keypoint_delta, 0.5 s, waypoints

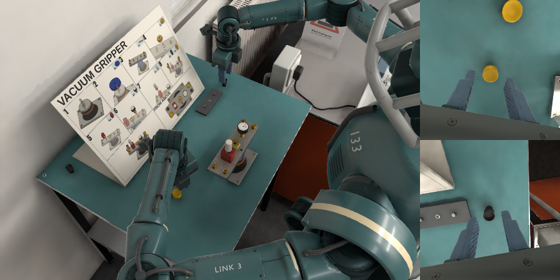R 57 841 832, 0 100 0, 45 0 89, 34. L -78 842 423, 0 100 0, 78 0 63, 44. Base. Camera 892, 1 82 57, 100 -1 0

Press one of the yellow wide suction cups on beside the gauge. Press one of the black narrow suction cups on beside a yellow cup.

R500504499502500507498500497 L500504502492500494508500506 B499500500
